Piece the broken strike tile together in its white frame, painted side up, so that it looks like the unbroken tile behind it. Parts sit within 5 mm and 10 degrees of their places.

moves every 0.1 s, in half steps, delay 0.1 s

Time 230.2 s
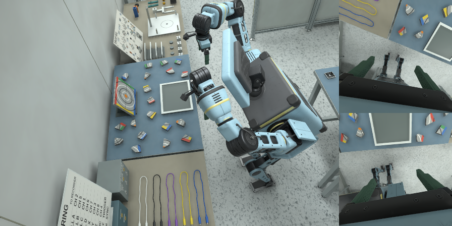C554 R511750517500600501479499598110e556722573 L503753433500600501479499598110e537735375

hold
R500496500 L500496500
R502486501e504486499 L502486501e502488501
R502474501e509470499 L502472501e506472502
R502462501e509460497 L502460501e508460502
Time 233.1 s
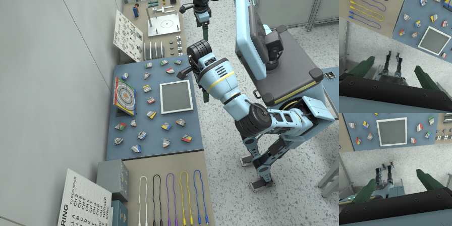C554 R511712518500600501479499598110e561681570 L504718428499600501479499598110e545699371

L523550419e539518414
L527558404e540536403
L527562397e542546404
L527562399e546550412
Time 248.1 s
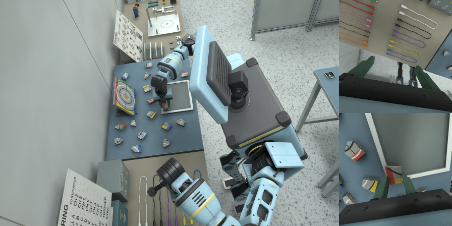C554 R448815489500600500600500506035e494753549 L472749332500600501481499598110e525722282

R500510500
R500508500
R500508500
R500510500
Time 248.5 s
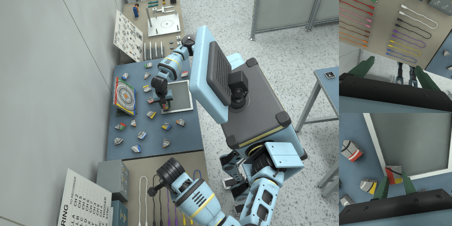C554 R448817489500600500600500506035e494754549 L472749332500600501481499598110e525722282

R500510500
R500510500
R501510498
R499508498
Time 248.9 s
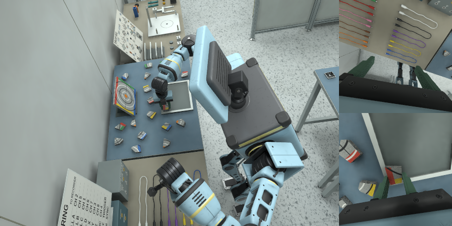C554 R448819489500600500600500506035e494755549 L472749332500600501481499598110e525722282

R497504497
R498502499
hold
hold
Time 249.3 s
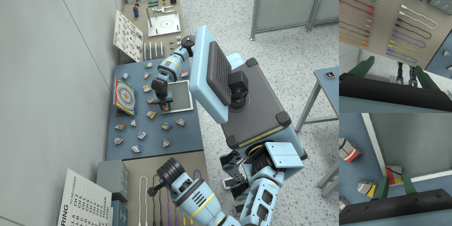C554 R447820488500600500600500506035e494755548 L472749332500600501481499598110e525722282

R500500500500500500522
hold
hold
hold
hold
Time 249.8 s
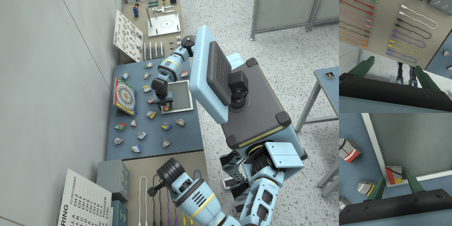C554 R447820488500600500600500506057e494755548 L472749332500600501481499598110e525722282

hold
R500492500
R498478499
R483468493502494501500e484486491
R459466483504486501500
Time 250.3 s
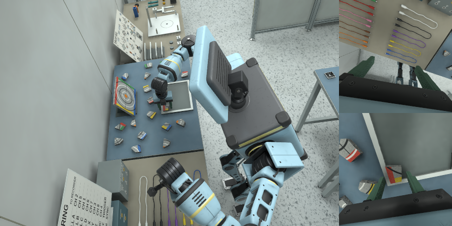C554 R447817488500600500600500506057e492753548 L472749332500600501481499598110e525722282

R433472473506478500500
R411484464510468501500
R395492460511458504500
R391496458511452505500e423498422
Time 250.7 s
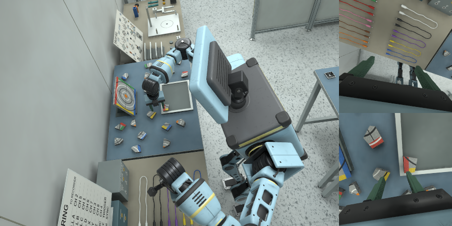C554 R430812482498600505596500527057e477754536 L472749332500600501481499598110e525722282

R390498458513450506500e432494421
R390500458512450508500e439496419
R390502458512450510500e446498417
R390504458509454511500e453500414
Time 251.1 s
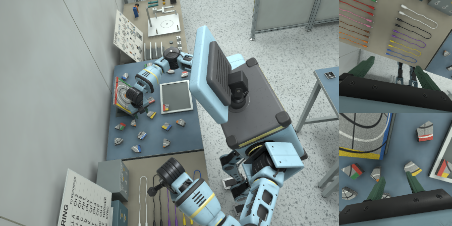C554 R406812472491599512580500561057e463753517 L472749332500600501481499598110e525722282

R398502458507460511500
R414506465506470508500
R435508474505480506500
R453508483503488505500
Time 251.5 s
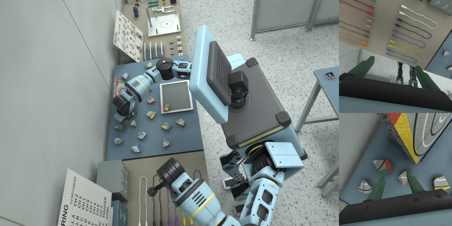C554 R385813464482597514561500579057e456754500 L472749331500600501481499598110e525722282

R471506491501492504500
R489504496
hold
hold
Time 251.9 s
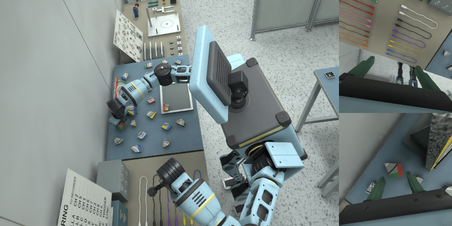C554 R380814462480597514557500582057e455754496 L472749332500600501481499598110e525722282

hold
R495508503
R490518505
R492522506
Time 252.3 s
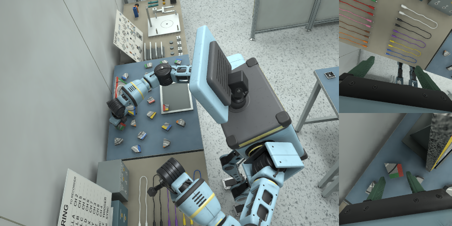C554 R380814462479597514557500582057e455755496 L472749332500600501481499598110e525722282

R494522505
R498524501
R500524500
R501518498
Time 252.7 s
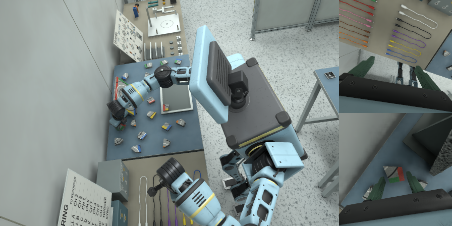C554 R378820463479597514557500582057e455758495 L472749332500600501481499598110e525722282

R500512500
R500508500
hold
R500500500
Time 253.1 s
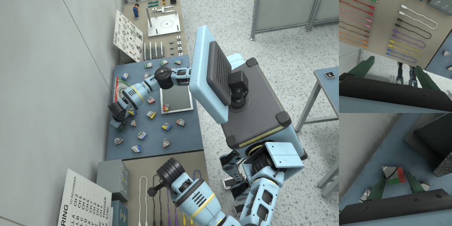C554 R378822463479597514557500582057e455759494 L472749332500600501481499598110e525722282

hold
R500498500500500500460
R500500500500500500460
R500500500500500500460
R500500500500500500490
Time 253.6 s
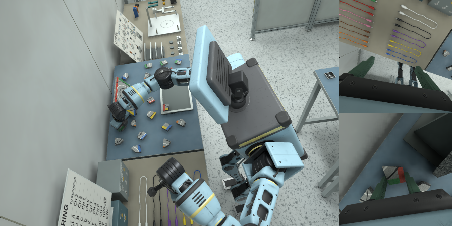C554 R378822463479597514557500582046e455759494 L472749332500600501481499598110e525722282

R500498500500500500490
R500486500500500500490
R502470501
R518456503500490500500e505470533
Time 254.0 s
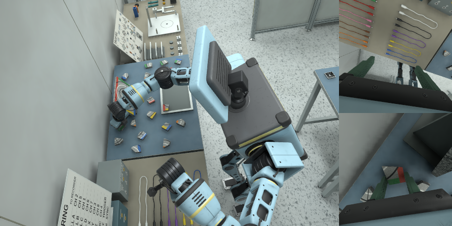C554 R378819463479597514557500582046e455758495 L472749332500600501481499598110e525722282

R538450505500478500500
R562462511500468500500
R581480514499460498500
R591492524499450498500
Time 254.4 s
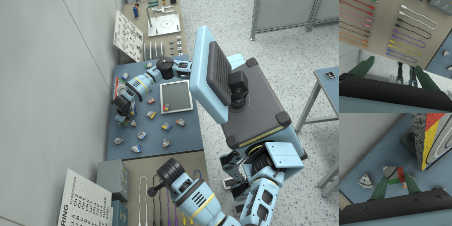C554 R391811465476597509536501593046e461753512 L472749332500600501481499598110e525722282

R596496536501438498500e560492604
R597500553501428498500e574492606
R588500569501422498500e585496604
R576500580501420498500e591496593
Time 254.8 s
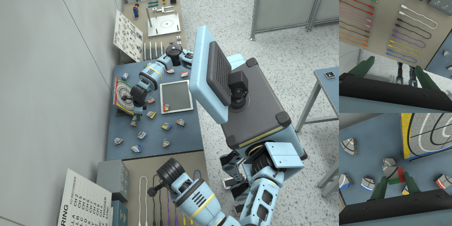C554 R412811476475597496485500599046e476752535 L472749332500600501481499598110e525722282

R563502586501420498500
R553498587498422499500
R550502589501426498500
R550500591500428500500
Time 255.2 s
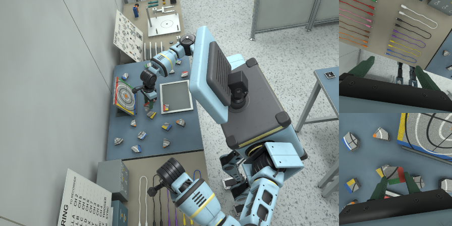C554 R424811495482597483432500574046e496751550 L472749332500600501481499598110e525722282

R551500593500426500500
R552500596500428500500
R554502598501432498500
R553504600502436501500
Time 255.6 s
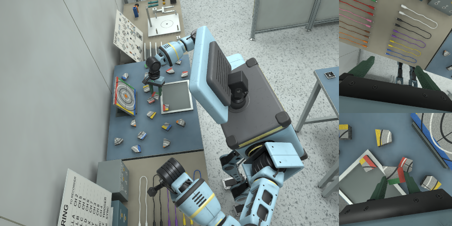C554 R436811516493597476404500528046e511750556 L472749332500600501481499598110e525723282

R546508587502448501500
R538510572500462500500
R528510552500474500500
R519510535500484500500
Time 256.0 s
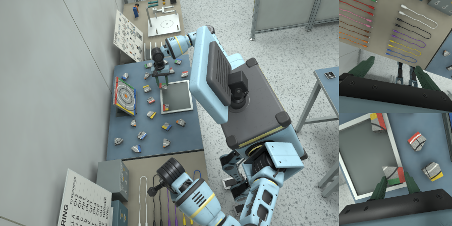C554 R445813532500597475400499498046e520749559 L472749332500600501481499598110e525723282

R511506520
hold
R500500500
hold
hold
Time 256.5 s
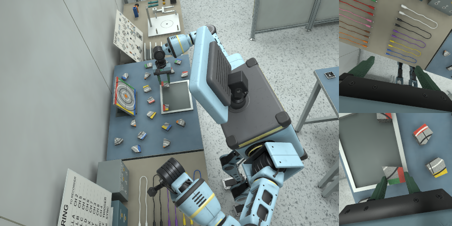C554 R446814535501597476400499495046e521749559 L472749332500600501481499598110e525722282

hold
R500500500500498500500
R499504498
R499508498
R501510498
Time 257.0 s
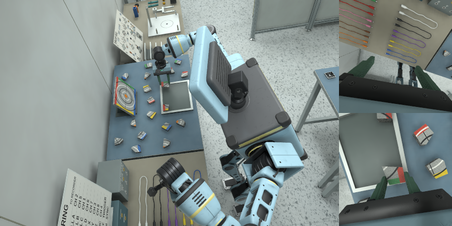C554 R446815535501597476400499494046e520749559 L472749332500600501481499598110e525722282

R500510500
R500510500
R500508500
R500508500
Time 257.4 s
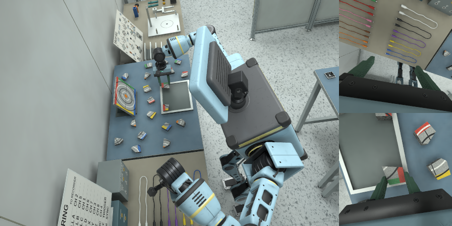C554 R446817535501597476400499494046e520749559 L472749332500600501481499598110e525722282

R500510500
R500510500
R500510500
R499508502
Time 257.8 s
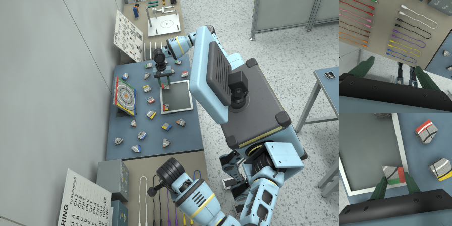C554 R446820535501597476400499494046e519749559 L472749332500600501481499598110e525722282

R499506504
hold
R500500500
hold
hold
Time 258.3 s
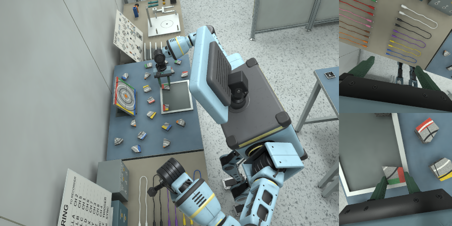C554 R446820535501597476400499494046e519750559 L472749332500600501481499598110e525722282

hold
hold
hold
R500500500500500500510
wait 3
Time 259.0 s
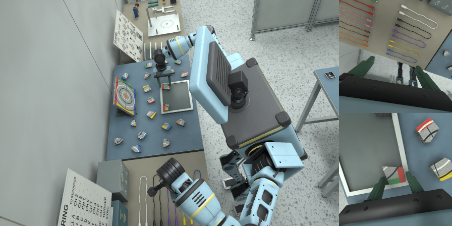C554 R446820535501597476400499494056e519750559 L472749332500600501481499598110e525722282

R500498500
R499486502
R502472507502502501500
R511466526504504501500
R522466553506508500500
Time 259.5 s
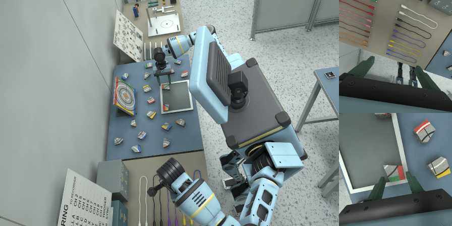C554 R447815537500597477400499495056e522749559 L472749331500600501481499598110e525722282

R531474583509514499500
R539486606513520500500
R546496617515524498500
R546500617515524498500
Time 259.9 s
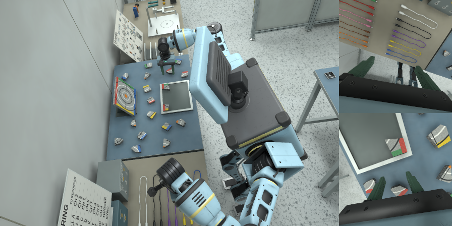C554 R455811559498599486400500510056e532746560 L472749332500600501481499598110e525722282

R544500616515524498500e531498501
R544502616516522496500e525500499
R540506600514518496500e517500499
R532508581511514497500
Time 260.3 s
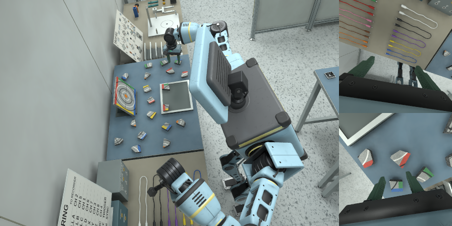C554 R465812584499600497403500526056e537746560 L472749332500600501481499598110e525723282

R524508560506508500500
R517508541504504499500
R508504521
hold
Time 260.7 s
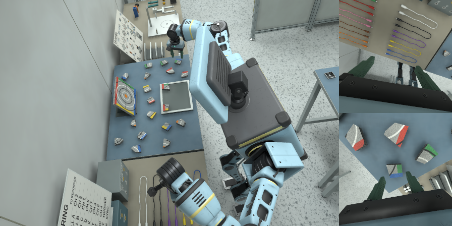C554 R469813593499600500405499530056e537745560 L472749332500600501481499598110e525722282

hold
R500512500500502500500
R500526500
R498534499
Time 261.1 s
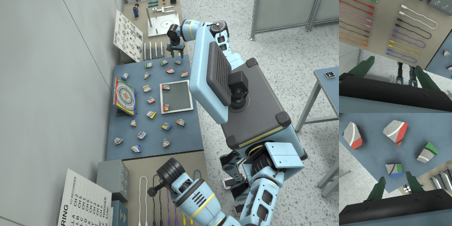C554 R469816593499600500405499531056e536746560 L472749331500600501481499598110e525722282

R498534499
R501528498
R501518498
R500508500
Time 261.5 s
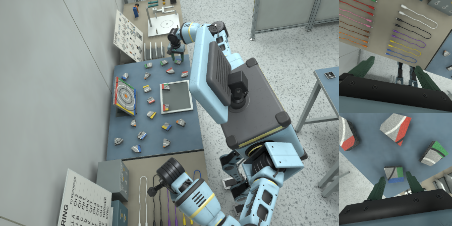C554 R469822593499600500405499531056e535746560 L472749332500600501481499598110e525722282

hold
hold
R500500500500500500460
R500500500500500500460
R500500500500500500460
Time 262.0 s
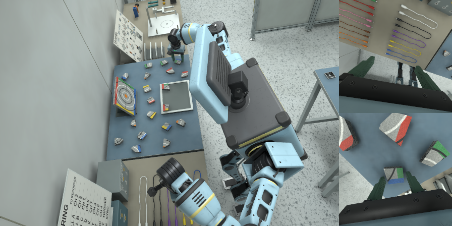C554 R468823593499600500405499531045e535746560 L472749332500600501481499598110e525722282

R500500500500500500490
R500498500500500500490
R500484500500500500490
R501468496500502500500
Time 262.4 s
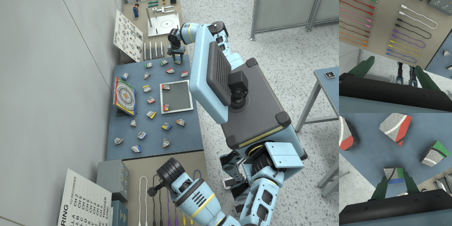C554 R468821593499600500405499531043e535746560 L472749332500600501481499598110e525722282

R505456478500512500500
R506454452500524500500
R513464418500542500500e545490497
R518478395498558499500e547492496
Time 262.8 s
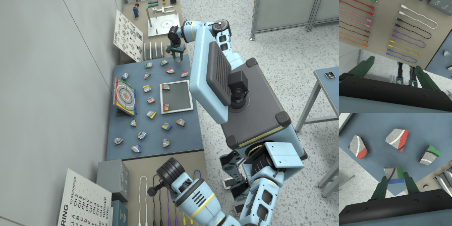C554 R470812583499600501412499548043e543744560 L472749332500600501481499598110e525723282

R520490387498566499500e539490495
R520496387498570499500e533492495
R518502386498572499500
R518506386498570499500
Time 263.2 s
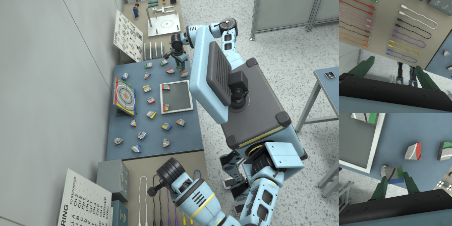C554 R474811558499600501448499586043e550742559 L472749332500600501481499598110e525722282

R517508396498560499500
R514510412498546499500e498502501
R510512432498530499500e493506502
R506512454498518499500
